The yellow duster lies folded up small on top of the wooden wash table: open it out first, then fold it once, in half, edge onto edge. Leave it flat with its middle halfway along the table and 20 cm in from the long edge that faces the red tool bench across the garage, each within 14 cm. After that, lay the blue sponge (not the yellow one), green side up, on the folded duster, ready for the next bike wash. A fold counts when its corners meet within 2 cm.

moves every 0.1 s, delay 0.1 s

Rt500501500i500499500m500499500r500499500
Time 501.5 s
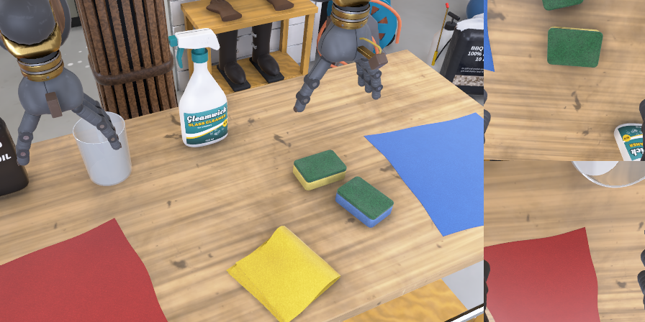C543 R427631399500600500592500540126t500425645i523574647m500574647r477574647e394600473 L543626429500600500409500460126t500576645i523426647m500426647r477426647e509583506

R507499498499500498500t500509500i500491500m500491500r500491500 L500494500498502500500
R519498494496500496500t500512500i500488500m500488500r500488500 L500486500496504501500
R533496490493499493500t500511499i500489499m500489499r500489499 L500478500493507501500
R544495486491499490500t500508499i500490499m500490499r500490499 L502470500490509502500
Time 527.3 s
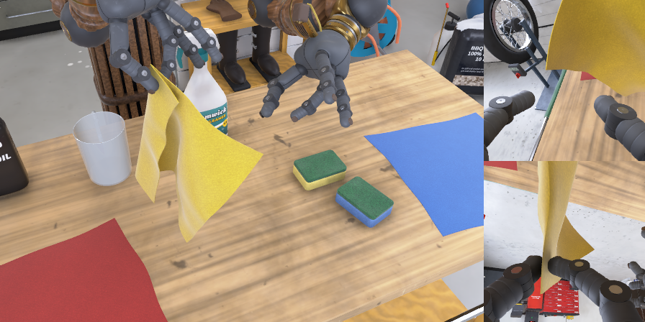C543 R473589388538582457568506573001t500475645i523577645m500494643r477578645e425606461 L516606391443537427442544568050t500535645i523398629m500467646r477398629e515618504

hold
hold
hold
hold
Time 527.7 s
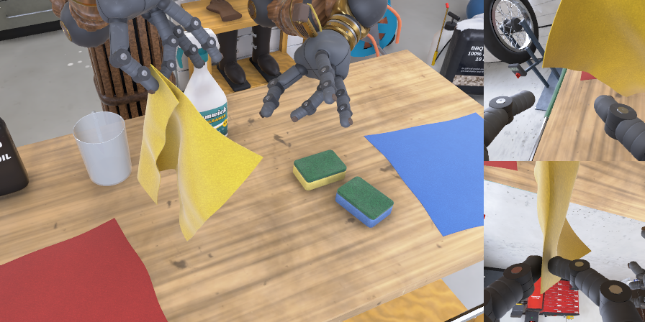C543 R473589388538582457568506573001t500475645i523577645m500494643r477578645e425606461 L516606391443537427442544568050t500535645i523398629m500467646r477398629e515618504

hold
hold
hold
hold
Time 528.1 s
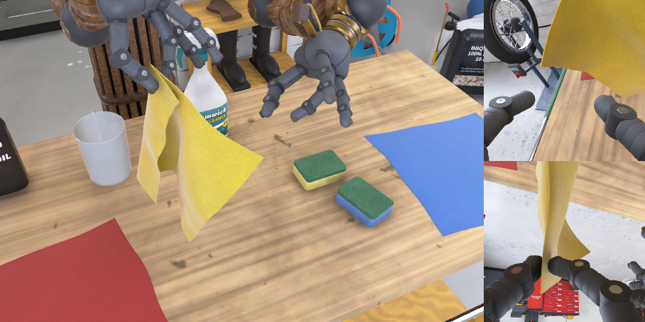C543 R473589388538582457568506573001t500475645i523577645m500494643r477578645e425606461 L516606391443537427442544568050t500535645i523398629m500467646r477398629e515618504

hold
hold
hold
hold
hold
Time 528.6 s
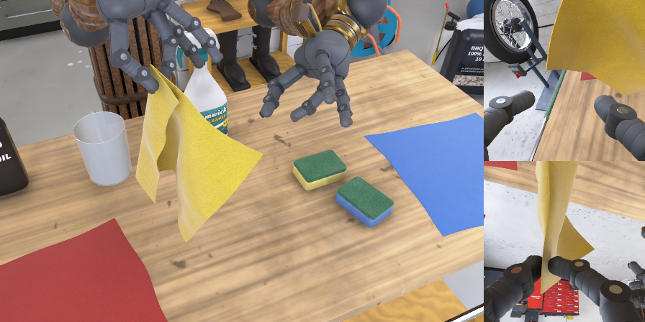C543 R473589388538582457568506573001t500475645i523577645m500494643r477578645e425606461 L516606391443537427442544568050t500535645i523398629m500467646r477398629e515618504

hold
hold
hold
hold
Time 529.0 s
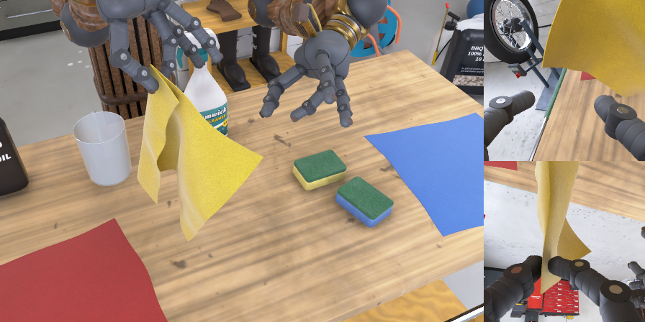C543 R473589388538582457568506573001t500475645i523577645m500494643r477578645e425606461 L516606391443537427442544568050t500535645i523398629m500467646r477398629e515618504

hold
L499501494t500495500m500504500
L499502487501500501500
L498503480501499502500m500504500
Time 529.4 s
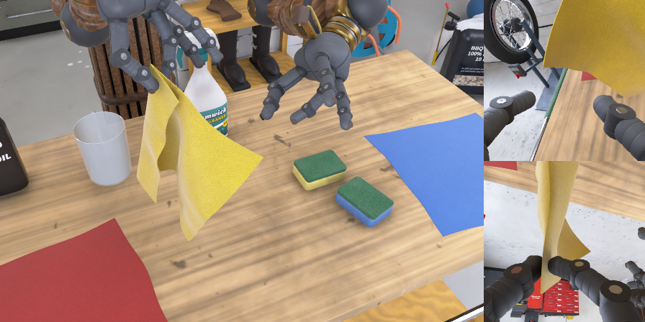C543 R473589388538582457568506573001t500475645i523577645m500494643r477578645e425606461 L515606388442537427441543569045t500532645i523398629m500469646r477398629e515615502

L496504475501499502500t500497500i500501501m500505500r500501501
L494504473502499502500i500499500m500502500r500499500
L492503474502498501500t500497499i500501501m500504499r500501501
L486503479t500499500i500500499m500499500r500500499
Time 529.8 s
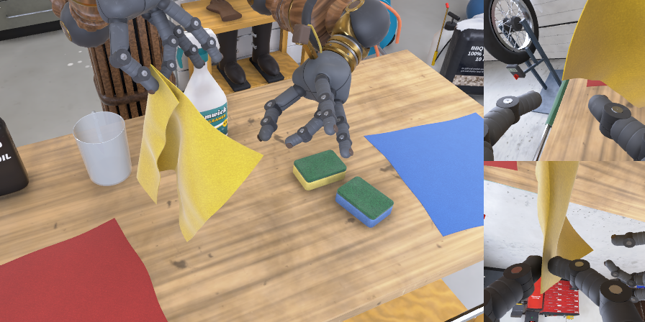C543 R473589388538582457569506573001t500475645i523577645m500494643r477578645e425606461 L513608376442537427439539569039t500530645i523397629m500473646r477397629e513604496

L481503483500499500500
L481503488i500497497m500498501r500497497
L484501492
L488501495i500496496r500496496
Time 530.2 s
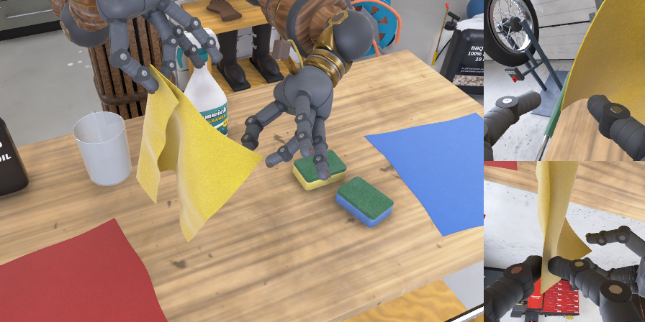C543 R473589388538582457569506573001t500475645i523577645m500494643r477578645e425606461 L505610370443538427439539568040t500529645i523400632m500472647r477400632e509600492

L491500497i500496496r500496496
hold
hold
hold
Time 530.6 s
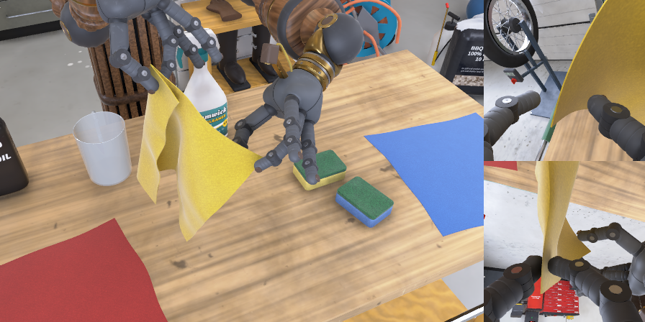C543 R473589388538582457568506573001t500475645i523577645m500494643r477578645e425606461 L503610369443537427439539568040t500529645i523400632m500472647r477400632e507600492

hold
hold
hold
hold
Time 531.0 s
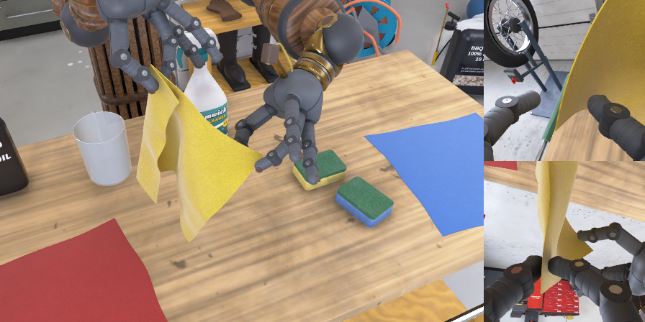C543 R473589388538582457568506573001t500475645i523577645m500494643r477578645e425606461 L503610369443537427439539568040t500529645i523400632m500472647r477400632e508600492

hold
hold
hold
hold
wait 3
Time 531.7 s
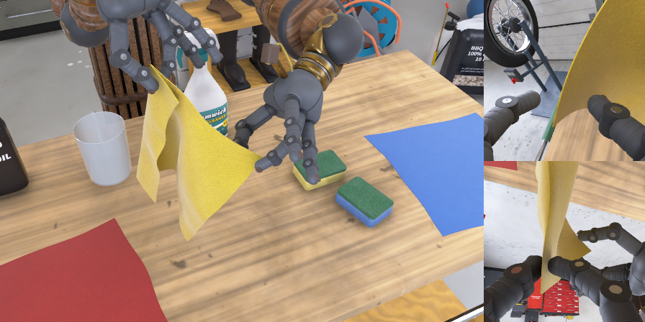C543 R473589388538582457568506573001t500475645i523577645m500494643r477578645e425606461 L503610369443537427438539568040t500529645i523400632m500472647r477400632e508600492

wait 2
Li500497497m500501500r500497497
Lt500495500m500505500
Lm500505500
Li500497497m500505500r500497497
Lt500496500m500505500
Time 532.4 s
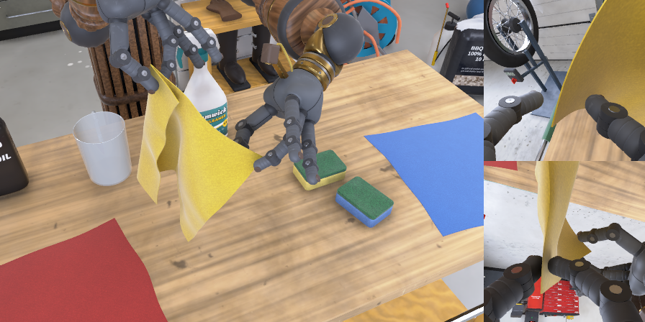C543 R473589388538582457568506573001t500475645i523577645m500494643r477578645e425606461 L503610369443537427439539568032t500526645i523401632m500476647r477401632e508600492

Lt500496500m500505500
Lt500496500m500505500
Lt500496500m500505500
Lt500496500m500505500
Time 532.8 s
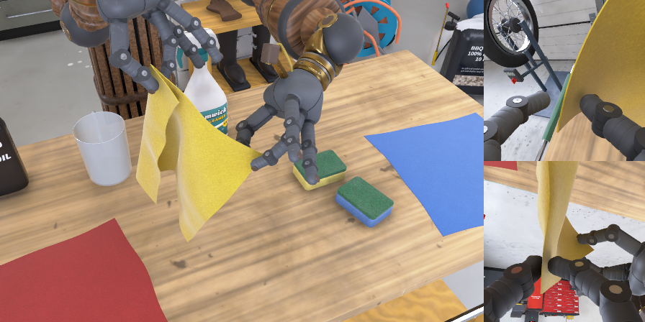C543 R473589388538582457568506573001t500475645i523577645m500494643r477578645e425606461 L503610369443537427439539568022t500521645i523401632m500481647r477401632e508600492

Lt500496500m500505500
Lt500496500m500505500
Lt500496500m500505500
Lt500496500m500505500
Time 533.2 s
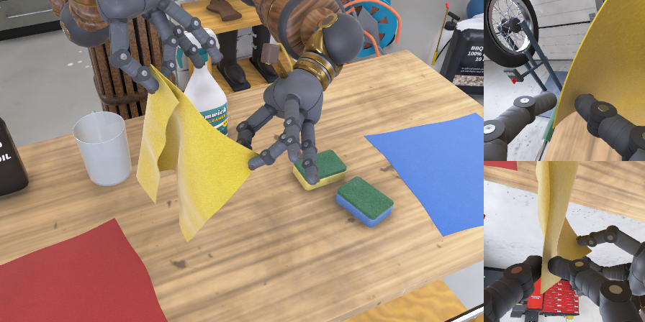C543 R473589388538582457568506573001t500475645i523577645m500494643r477578645e425606461 L503610369443537427439539568012t500517645i523401632m500487647r477401632e508600492

Lt500496501m500506500
Lt500496501m500506500
Lt500495500m500506500
Lt500494500m500506500
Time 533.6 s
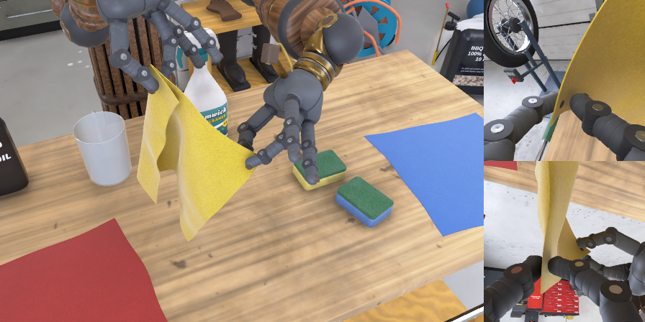C543 R473589388538582457568506573001t500475645i523577645m500494643r477578645e425606461 L503610369443537427439539568002t500513645i523401632m500493647r477401632e508600492

Lt500494499m500506499
Lt500495499m500504499
Lt500493497i500497497m500509496r500497497
Lt500490495i500499499m500514493r500499499
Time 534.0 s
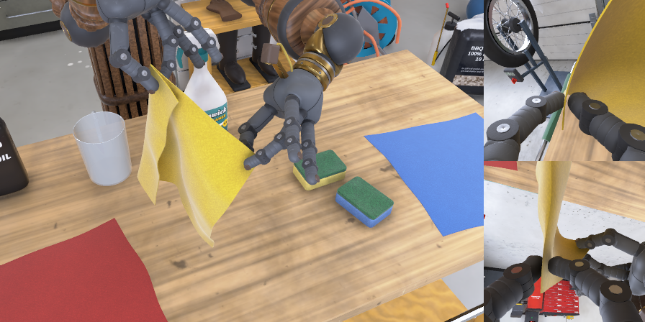C543 R473589388538582457568506573001t500475645i523577645m500494643r477578645e425606461 L503610369443537427439539568001t500512646i523401632m500494648r477401632e508600492

Lt500488494i500503502m500518491r500503502
Li500505504r500505504
Li500505504r500505504
Li500503502r500503502
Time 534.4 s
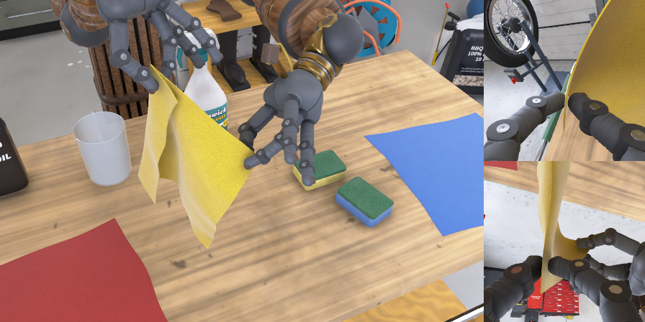C543 R473589388538582457568506573001t500475645i523577645m500494643r477578645e425606461 L503610369443537427439539568000t500512646i523408638m500494648r477408638e508600492

Li500502501r500502501
Li500502501r500502501
Li500503502r500503502
Li500505503r500505503
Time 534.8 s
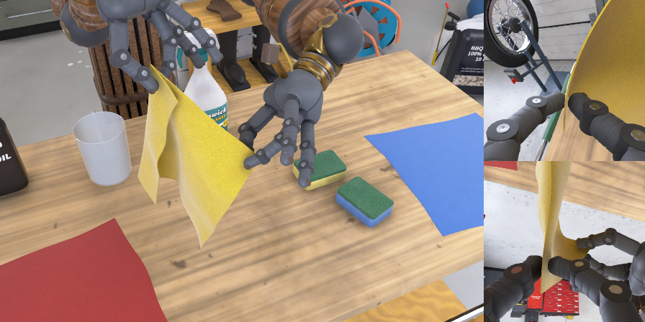C543 R473589388538582457568506573001t500475645i523577645m500494643r477578645e425606461 L503610369443537427439539568000t500512646i523411640m500494648r477411640e508600492

hold
hold
Li500502501r500502501
R498499500501501499500t500507498i500502500m500496498r500501500 L500498501500501499500t500485493i500502501m500521489r500502501
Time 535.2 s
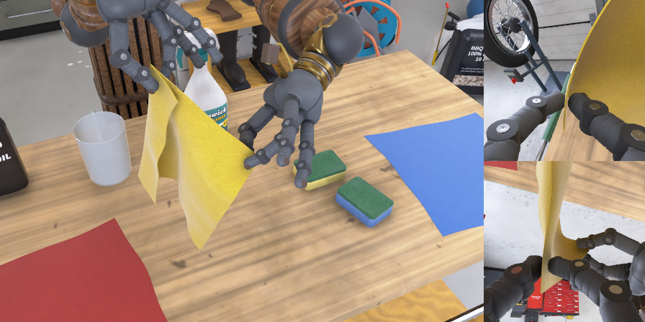C543 R473589388538582457568506573001t500475645i523577645m500494643r477578645e425606461 L503610369443537427439539568000t500512646i523415642m500494648r477415642e508600492

R495500498503503497500t500502499i500508496m500510502r500510495 L502496503500502497500t500484493i500502501m500523488r500502501
R491500496506505495500t500494500i500517490m500530504r500514492 L503495505500503494500t500483493i500502501r500502501
R488501495509506492500t500490501i500519488m500536503r500519488 L504493507501504491500i500502501r500502501
R486501494511508491500t500490501i500517488m500529502 L505491508501505489500
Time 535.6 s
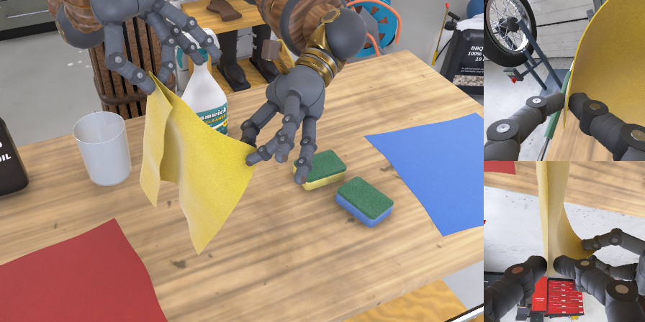C543 R471589387540583461573497569019t500474644i523589639m500511646r477588639e420606458 L504609371443541429444543570000t500512646i523417643m500495648r477417643e508598492

R485502494511509491500m500516500r500510492 L505490508500505488500i500502501r500502501
R485502494511509491500r500506495 L506490508500505488500
R487502494511508490500 L506491508501506489500
R489503495511508490500 L505491508501506489500
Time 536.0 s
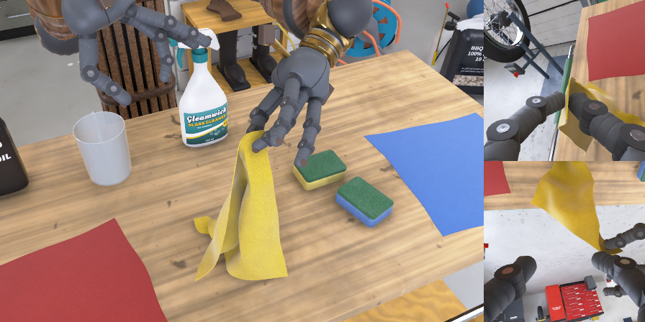C543 R465590384547582469579476556049t500466645i523601630m500532647r477602630e411607452 L507605374446552434458552575000t500512646i523419644m500494648r477419644e509595491

R491505496511509491500 L505491508501505488500i500501500r500501500
R494506496511509491500i500501500 L505491509501505488500
R497507498512509492500 L505490509500505489500i500501500r500501500
R500507499513508493500 L505491508500505489500i500502501r500502501
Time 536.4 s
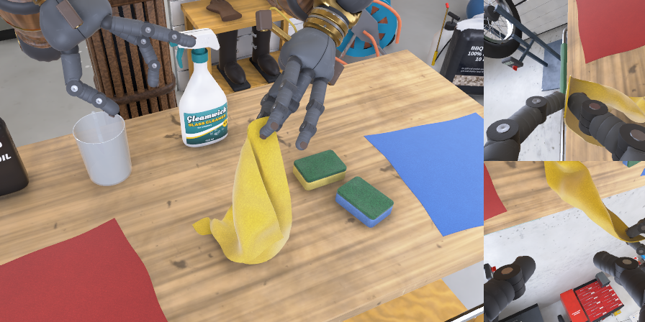C543 R461592382555580476581456539050t500466645i523603628m500533647r477603629e405608450 L509601378451562438474557578000t500512646i523420644m500494648r477420644e509592490

R502505500513508494500 L506491508501506488500
R502504500513509495500 L505491508501506488500
R503504500514509496500 L505491509501505489500
R504504500514508496500 L505491509501505489500
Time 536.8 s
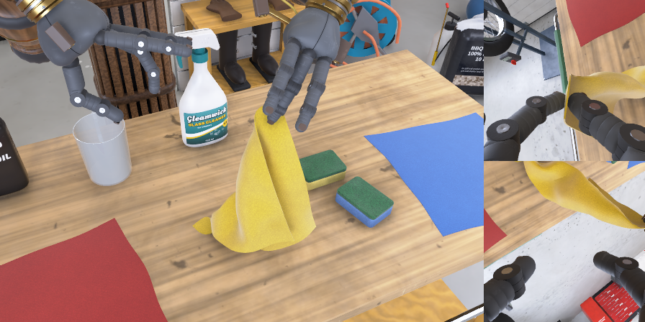C543 R462595382559579484581443518050t500466645i523603629m500533647r477603629e403607449 L512598382457570443491559580000t500512646i523422645m500494648r477422645e509589490

R504505501514508496500 L505491508501505488500
R505506501514508496500 L505492508501505488500
R506506501514508496500 L505491508500505489500
R507506502514509496500 L505491508500506489500
